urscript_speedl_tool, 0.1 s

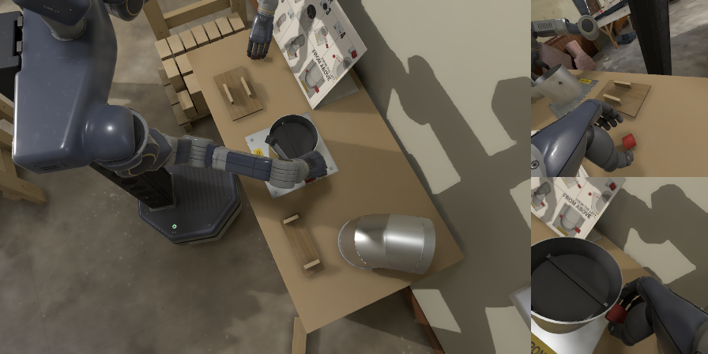R 106 1073 365, -6 100 6, 85 2 52, 30, tips 15 23 124, 22 70 125, 4 68 125, -13 65 121, -27 66 109. L -66 1126 856, -17 98 3, 22 0 98, 52, tips 15 -13 125, 21 -80 126, 4 -80 125, -13 -80 122, -27 -82 109. Base. Camera 1967, -2 95 30, 100 2 0

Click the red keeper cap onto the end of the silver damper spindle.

speedl(in_tool([0.000, 0.000, 0.000, 0.00, 0.00, 0.00]), a=5) # right
rq_move(213) # right
set_thumb([0.000, 0.000, 0.000]) # right
set_index([0.000, 0.000, 0.000]) # right
set_middle([0.000, 0.000, 0.000]) # right
set_ring([0.000, 0.000, 0.000]) # right
set_little([0.000, 0.000, 0.000]) # right
speedl(in_tool([-0.019, 0.004, 0.101, 0.00, 0.00, 0.00]), a=5) # left
rq_move(118) # left
set_thumb([0.000, 0.000, 0.000]) # left
set_index([0.000, 0.000, 0.000]) # left
set_middle([0.000, 0.000, 0.000]) # left
set_ring([0.000, 0.000, 0.000]) # left
set_little([0.000, 0.000, 0.000]) # left
set_base([0.000, 0.000, 0.00])
